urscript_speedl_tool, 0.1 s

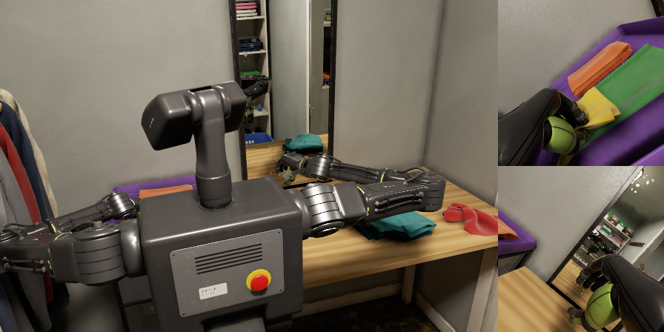R 84 566 1204, -26 82 51, -36 -58 73, 39, tips 15 20 124, 21 74 125, 4 74 125, -13 75 121, -27 76 109. L -411 666 1107, -5 95 29, 15 30 -94, 2, tips 16 -39 123, 22 -57 125, 4 -56 125, -12 -56 121, -28 -58 110. Base. Camera 1580, -2 40 92, 100 6 0

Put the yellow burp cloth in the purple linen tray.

speedl(in_tool([0.000, 0.000, 0.000, 0.00, 0.00, 0.00]), a=5) # right
rq_move(150) # right
set_thumb([0.000, 0.000, 0.000]) # right
set_index([0.000, 0.000, 0.000]) # right
set_middle([0.000, 0.000, 0.000]) # right
set_ring([0.000, 0.000, 0.000]) # right
set_little([0.000, 0.000, 0.000]) # right
speedl(in_tool([-0.002, 0.017, -0.003, -0.25, -0.01, 0.00]), a=5) # left
rq_move(201) # left
set_thumb([0.001, 0.020, 0.003]) # left
set_index([-0.002, -0.021, -0.001]) # left
set_middle([0.003, -0.018, 0.000]) # left
set_ring([0.000, -0.020, -0.001]) # left
set_little([0.008, -0.022, -0.002]) # left
set_base([0.000, 0.000, 0.00])
